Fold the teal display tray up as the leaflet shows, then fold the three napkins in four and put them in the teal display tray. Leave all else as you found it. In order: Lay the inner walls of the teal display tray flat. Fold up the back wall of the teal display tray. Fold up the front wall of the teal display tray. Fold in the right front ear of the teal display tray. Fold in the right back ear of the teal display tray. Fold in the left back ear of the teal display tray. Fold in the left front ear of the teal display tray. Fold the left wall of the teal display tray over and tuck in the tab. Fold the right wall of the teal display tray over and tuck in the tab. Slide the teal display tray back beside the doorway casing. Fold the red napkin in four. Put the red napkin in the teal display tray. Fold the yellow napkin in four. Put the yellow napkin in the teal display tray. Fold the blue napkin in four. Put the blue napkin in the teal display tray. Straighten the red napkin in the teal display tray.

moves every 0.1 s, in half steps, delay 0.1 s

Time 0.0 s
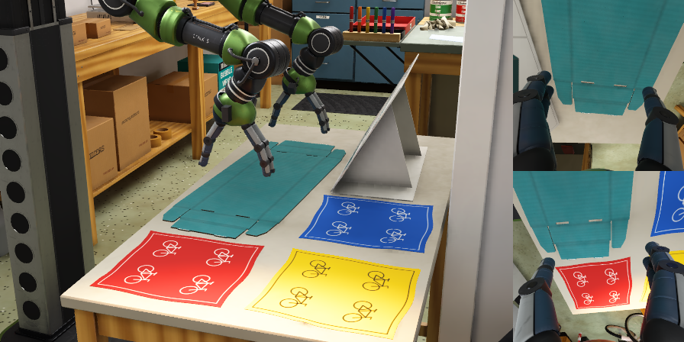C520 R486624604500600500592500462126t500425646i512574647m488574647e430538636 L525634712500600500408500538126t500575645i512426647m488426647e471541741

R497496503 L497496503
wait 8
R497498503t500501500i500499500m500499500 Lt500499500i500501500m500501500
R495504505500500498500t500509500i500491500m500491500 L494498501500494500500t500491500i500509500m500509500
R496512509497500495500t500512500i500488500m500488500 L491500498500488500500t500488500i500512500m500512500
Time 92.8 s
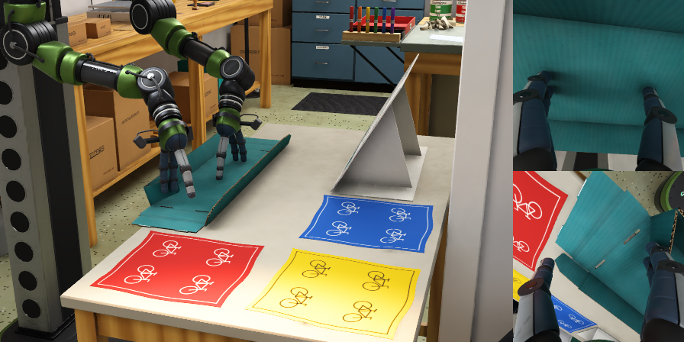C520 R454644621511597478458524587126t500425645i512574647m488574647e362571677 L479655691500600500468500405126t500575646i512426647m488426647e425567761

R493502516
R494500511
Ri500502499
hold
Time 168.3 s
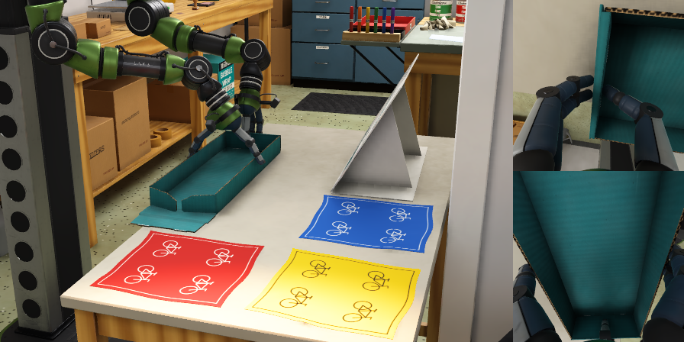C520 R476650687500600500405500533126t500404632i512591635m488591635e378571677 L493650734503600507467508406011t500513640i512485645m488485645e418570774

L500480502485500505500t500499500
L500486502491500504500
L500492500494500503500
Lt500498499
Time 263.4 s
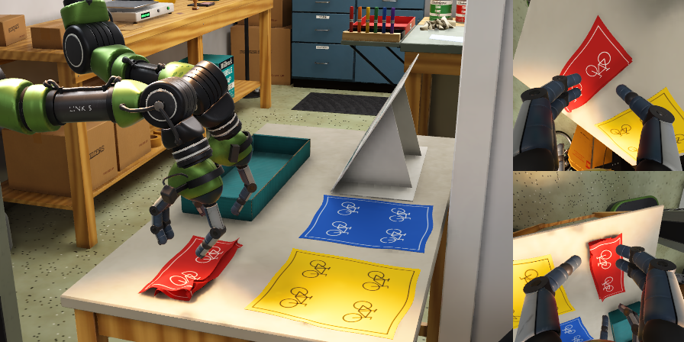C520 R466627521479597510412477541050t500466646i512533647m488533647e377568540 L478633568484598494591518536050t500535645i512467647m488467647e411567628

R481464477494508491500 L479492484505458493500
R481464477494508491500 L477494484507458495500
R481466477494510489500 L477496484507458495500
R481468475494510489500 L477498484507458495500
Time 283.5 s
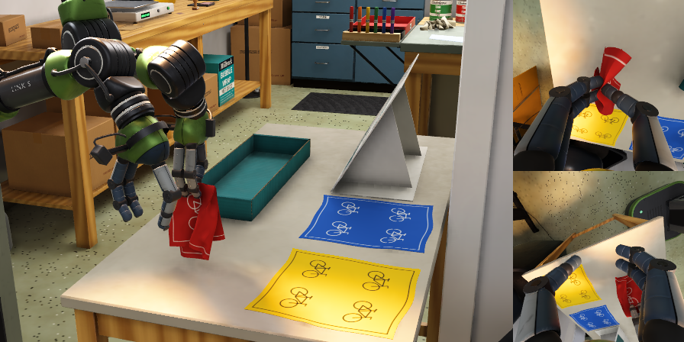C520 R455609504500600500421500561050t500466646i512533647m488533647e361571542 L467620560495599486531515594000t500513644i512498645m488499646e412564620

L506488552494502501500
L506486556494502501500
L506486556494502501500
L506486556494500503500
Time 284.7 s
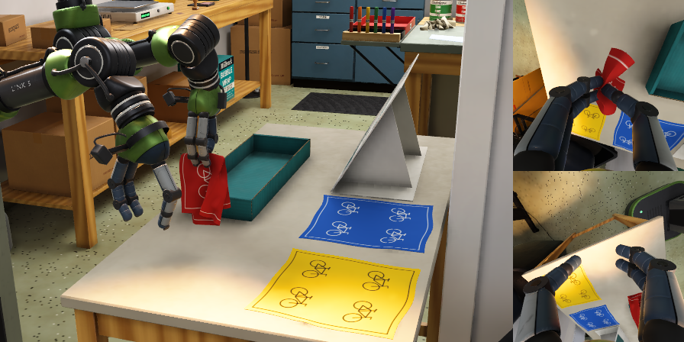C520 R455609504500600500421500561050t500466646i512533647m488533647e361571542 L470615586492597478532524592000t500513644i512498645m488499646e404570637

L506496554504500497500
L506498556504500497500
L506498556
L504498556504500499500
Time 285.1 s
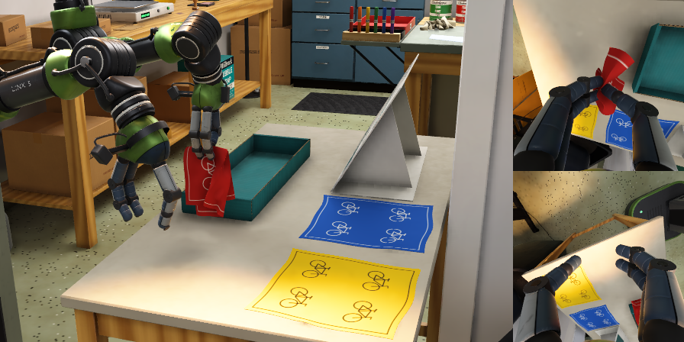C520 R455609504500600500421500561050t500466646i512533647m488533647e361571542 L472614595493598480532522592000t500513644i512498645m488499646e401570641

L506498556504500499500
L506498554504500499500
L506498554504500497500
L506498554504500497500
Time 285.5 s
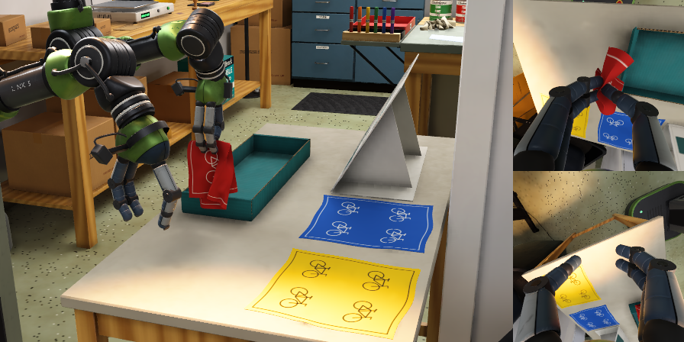C520 R455609504500600500421500561050t500466646i512533647m488533647e361571542 L473614605493598481532520593000t500513644i512498645m488499646e399571644

L506500554506500497500
L508502555
L512504555506500499500
L516508554506500499500
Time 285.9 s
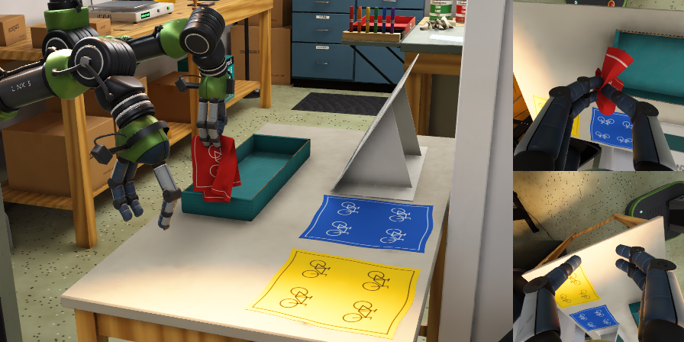C520 R455609504500600500421500561050t500466646i512533647m488533647e361571542 L474614614494598484532517593000t500513644i512498645m488499646e396571646

L516510552506500499500
L515510550506500497500
L515510550506500497500
L516510552507500497500
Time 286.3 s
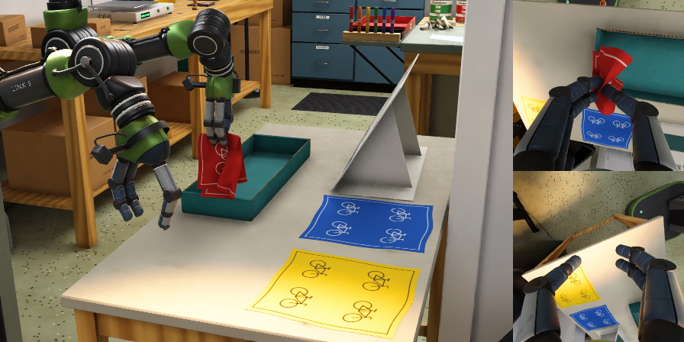C520 R455609504500600500421500561050t500466646i512533647m488533647e361571542 L478616624495599487533514593000t500513644i512498645m488499646e395571647

L516510552507500497500
L515510550
L515512548506500497500
L515514548
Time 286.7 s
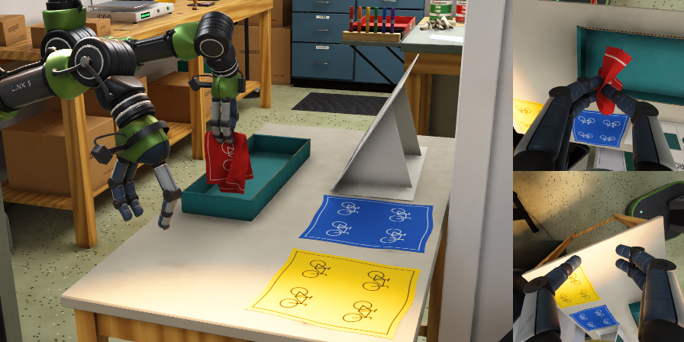C520 R455609505500600500421500561050t500466646i512533647m488533647e361571542 L480618632496599490533511594000t500513644i512498645m488499646e395571647

L515518548
L515520548504500499500
L513522548
L513522548
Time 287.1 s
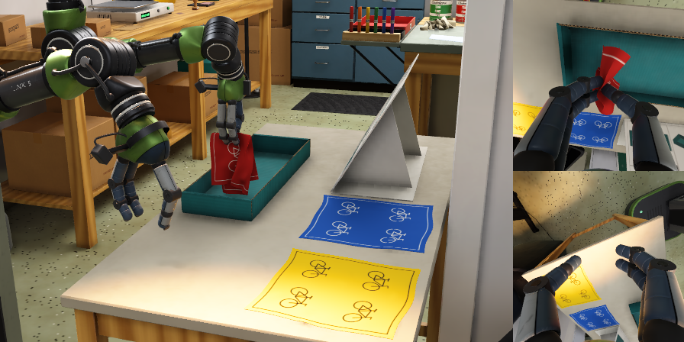C520 R455609505500600500421500561050t500466646i512533647m488533647e361571542 L483621640497600492533509594000t500513644i512498645m488499646e395571648

L513522548502500498500
L515522546
L515522546
L517522546
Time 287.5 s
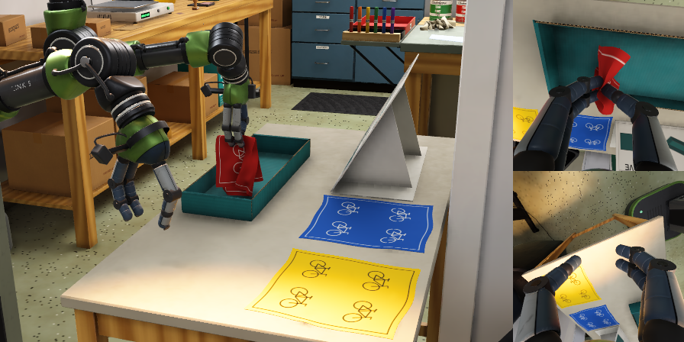C520 R455609505500600500421500561050t500466646i512533647m488533647e361571542 L486626649497600493533508594000t500513644i512498645m488499646e396571648

L517520548
L517520548
L517518548502500500500
L517516548
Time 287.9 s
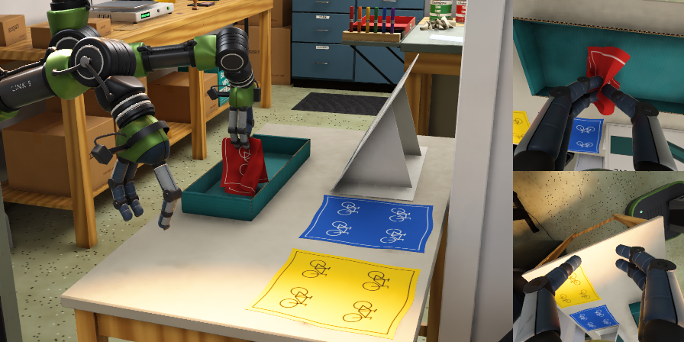C520 R455609505500600500421500561050t500466646i512533647m488533647e361571542 L489630658497600493533508594000t500513644i512498645m488499646e398571648

L515514548
L513512550498500500500
L515510550
L516508552
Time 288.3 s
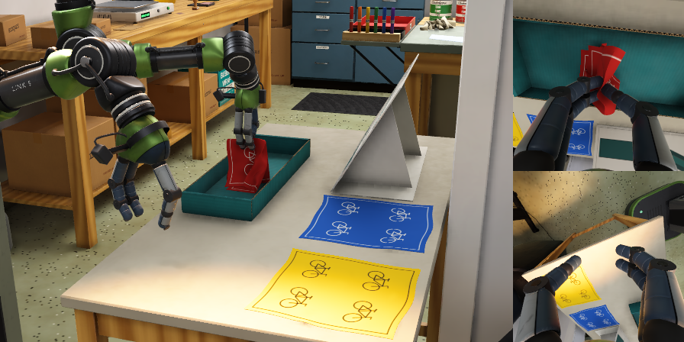C520 R455609505500600500421500561050t500466646i512533647m488533647e361571542 L492632666497600492533509594000t500513644i512498645m488499646e402571649

L515508550498500500500
L517506550496500501500
L517506550496500501500
L518508552496500501500
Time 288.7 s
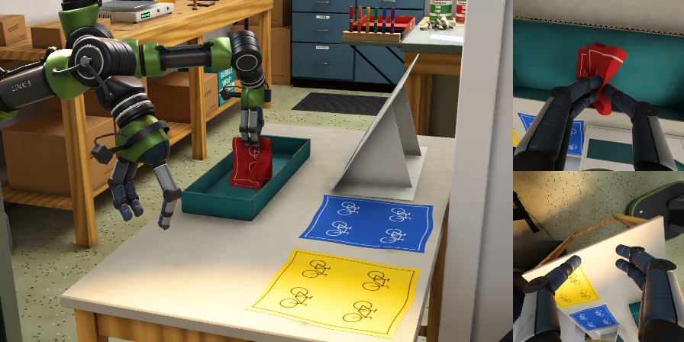C520 R455609505500600500421500561050t500466646i512533647m488533647e361571542 L495634675496599490533511594000t500513644i512498645m488499646e406570651

L517512550496500501500
L515516548496500501500
L515520546496500501500
L514526544494500501500
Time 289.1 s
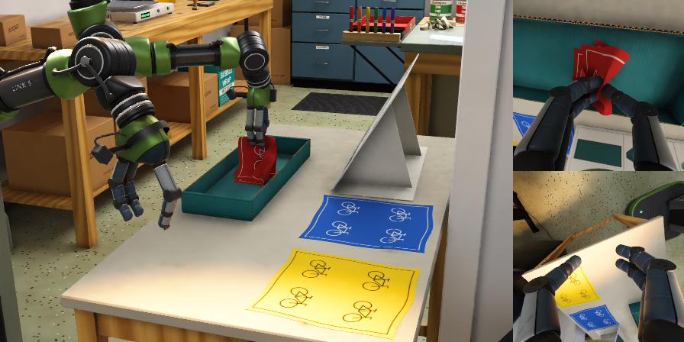C520 R455609505500600500421500561050t500466646i512533647m488533647e361571542 L498636682495599488533513594000t500513644i512498645m488499646e410569653

L514528544494500501500
L512528543494500501500
L512528544494500501500
L512528544494500501500
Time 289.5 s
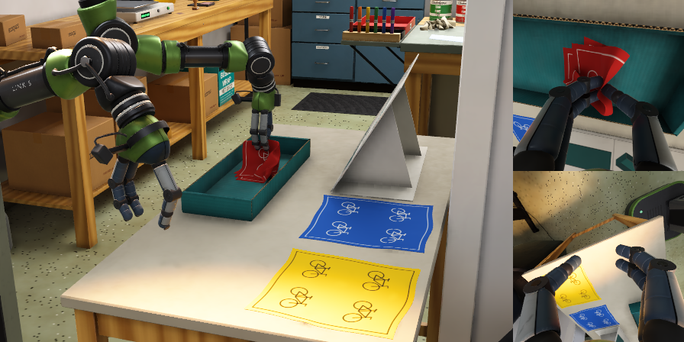C520 R455609505500600500421500561050t500466646i512533647m488533647e361571542 L500641690494598484533517593000t500513644i512498645m488499646e416568656

L514528544494500501500
L514528542494500501500
L514528544494500503500
L515526546494500503500
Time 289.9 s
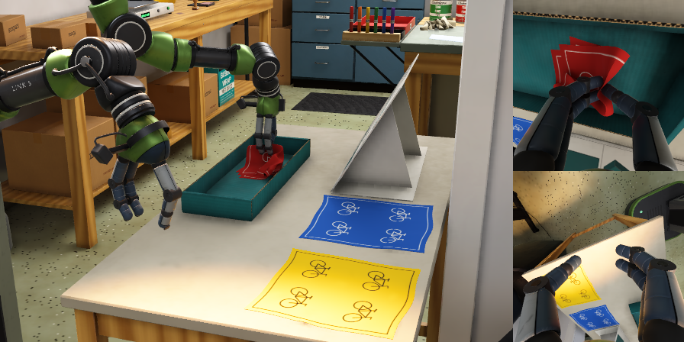C520 R455609505500600500421500561050t500466646i512533647m488533647e361571542 L503647697493598480533522592000t500513644i512498645m488499646e423565661

L515520548
L515516546496500501500
L511512539496500501500
L507506529
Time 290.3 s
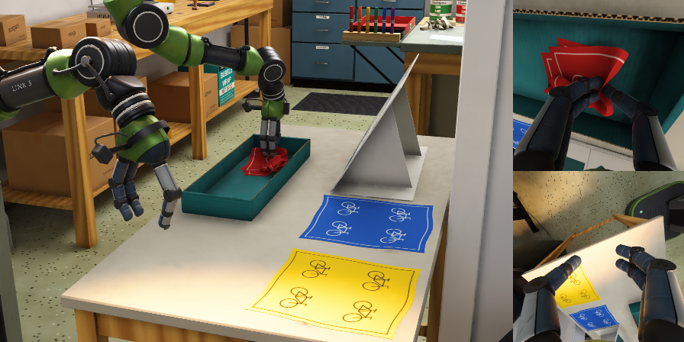C520 R455609505500600500421500561050t500466646i512533647m488533647e361571542 L506651705491597477532525591000t500513644i512498645m488499646e431560667

L503502516
hold
hold
hold
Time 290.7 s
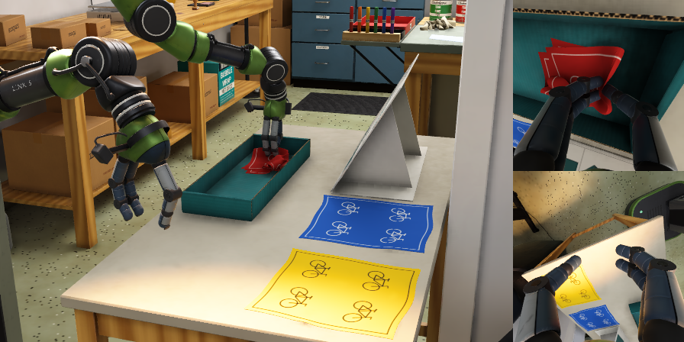C520 R455609505500600500421500561050t500466646i512533647m488533647e361571542 L507651708491597476532526591000t500513644i512498645m488499646e435557670

hold
hold
L498498498
L497498496
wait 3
Li500503499
Lt500499500i500498500m500498500
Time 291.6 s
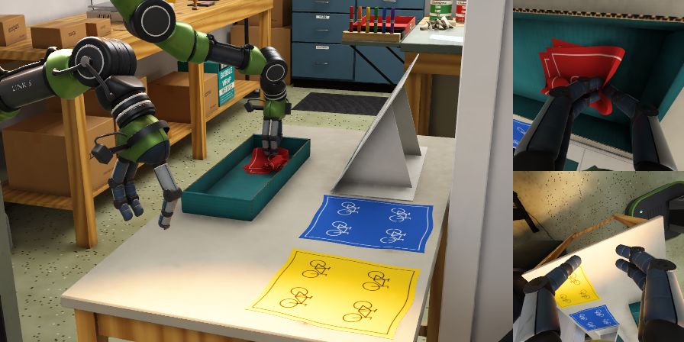C520 R455609505500600500421500561050t500466646i512533647m488533647e361571542 L507651708491597476532526591000t500513644i512498645m488499646e435558670

Lt500505501i500488501m500488501
Lt500509501i500482501m500482501
Li500484501m500483501
Lt500506501
hold
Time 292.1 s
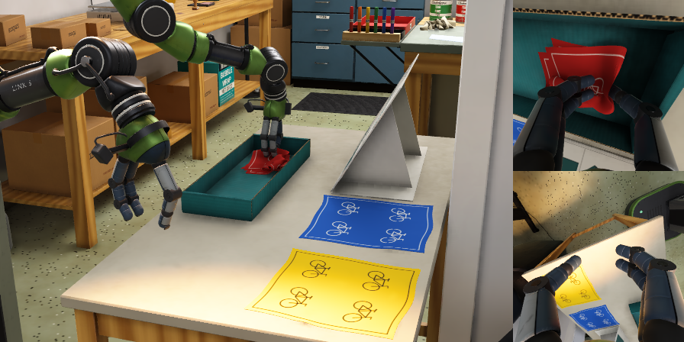C520 R455609505500600500421500561050t500466646i512533647m488533647e361571542 L507651708491597476532526591018t500520645i512484646m488484646e435558670

Li500498500
hold
L498494498
L498492498
L498488498
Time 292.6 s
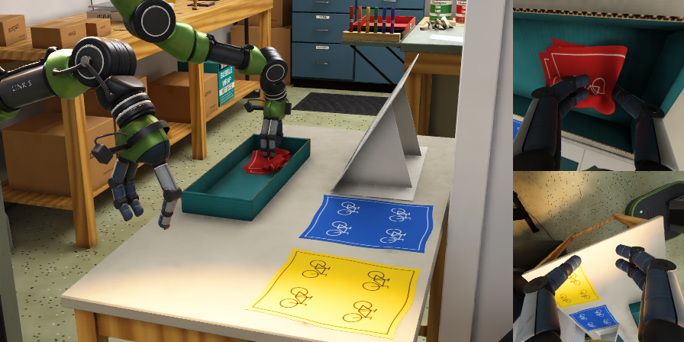C520 R455609505500600500421500561050t500466646i512533647m488533647e361571542 L507651708491597476532526591025t500522646i512479646m488479647e435558670

L496488499
L496484499
L498478500
L498468500
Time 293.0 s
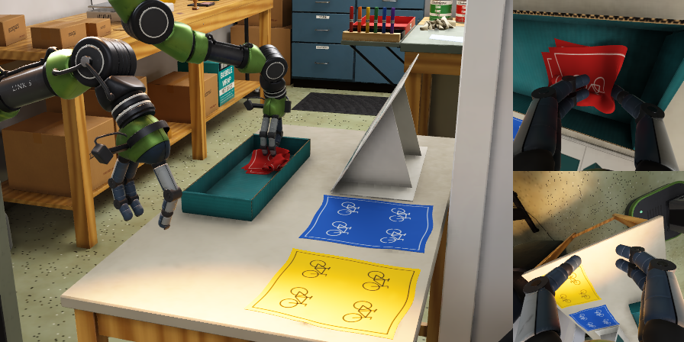C520 R455609505500600500421500561050t500466646i512533647m488533647e361571542 L507650708491597476532526591025t500522646i512479646m488479647e434558669

L498460498
L495454493
L494450487504500497500
L492452481507500497500
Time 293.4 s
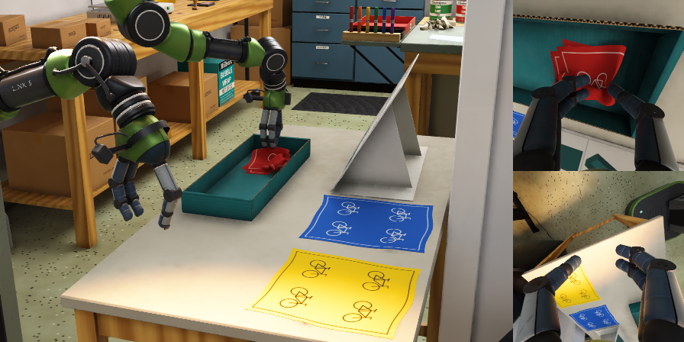C520 R455609505500600500421500561050t500466646i512533647m488533647e361571542 L507644708491597476532525591026t500522646i512479646m488479647e431560668

L487456476511500496500
L487458474513500495500
L487458472513500495500
L487460472513500495500
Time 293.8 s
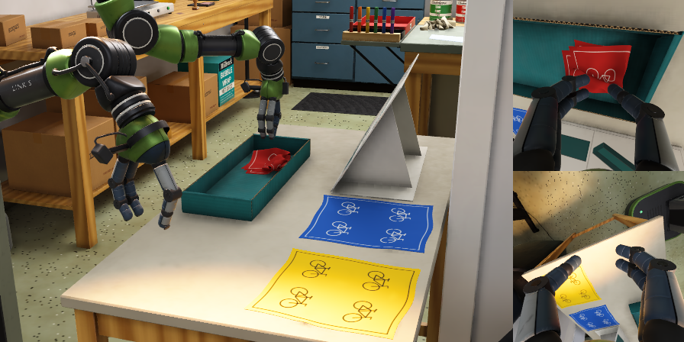C520 R455609505500600500421500561050t500466646i512533647m488533647e361571542 L505636705494598482533519593026t500522646i512479646m488479647e425564663

L489462472513500495500
L490468478511500496500
L495476483507500497500
L496486491
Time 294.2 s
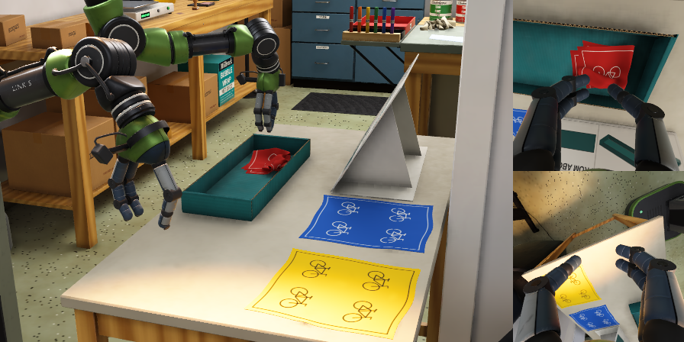C520 R455609505500600500421500561050t500466646i512533647m488533647e361571542 L504629700497600491533510594026t500522646i512479646m488479647e418567658

L497492496502500500500
hold
hold
hold
